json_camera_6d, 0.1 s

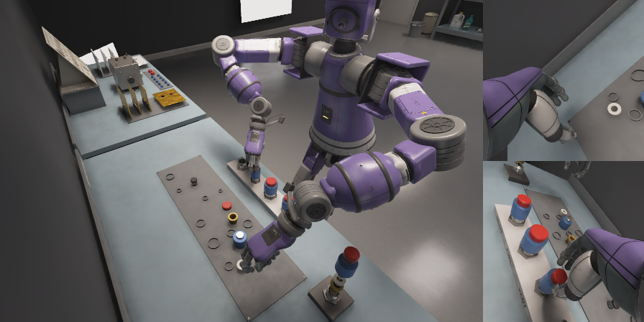R 57 15 1026, -1 77 64, -29 61 -74, 35, tips 15 21 125, 25 71 126, 6 72 126, -10 41 58. L 51 253 667, 2 76 65, 92 -27 29, 50, tips 15 -14 125, 24 -79 126, 6 -79 126, -10 -40 66. Base. Camera 789, -2 -76 -65
{"right": {"position": [0.057, 0.015, 1.026], "rotation": [0.956, 0.194, -0.219, -0.292, 0.607, -0.739], "gripper": 0.035, "thumb": [0.015, 0.021, 0.125], "index": [0.025, 0.071, 0.126], "middle": [0.006, 0.072, 0.126], "ring": [-0.010, 0.041, 0.058]}, "left": {"position": [0.051, 0.253, 0.667], "rotation": [-0.400, -0.587, 0.704, 0.917, -0.270, 0.295], "gripper": 0.050, "thumb": [0.015, -0.014, 0.125], "index": [0.024, -0.079, 0.126], "middle": [0.006, -0.079, 0.126], "ring": [-0.010, -0.040, 0.066]}, "base": [0.000, 0.000, 0.000]}

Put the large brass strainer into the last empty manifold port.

{"right": {"position": [0.056, 0.009, 1.019], "rotation": [0.958, 0.182, -0.223, -0.288, 0.617, -0.733], "gripper": 0.049, "thumb": [0.015, 0.015, 0.124], "index": [0.024, 0.079, 0.126], "middle": [0.006, 0.079, 0.126], "ring": [-0.010, 0.041, 0.063]}, "left": {"position": [0.051, 0.253, 0.667], "rotation": [-0.399, -0.587, 0.704, 0.917, -0.270, 0.295], "gripper": 0.050, "thumb": [0.015, -0.014, 0.125], "index": [0.024, -0.079, 0.125], "middle": [0.006, -0.079, 0.126], "ring": [-0.010, -0.041, 0.065]}, "base": [0.000, 0.000, 0.000]}
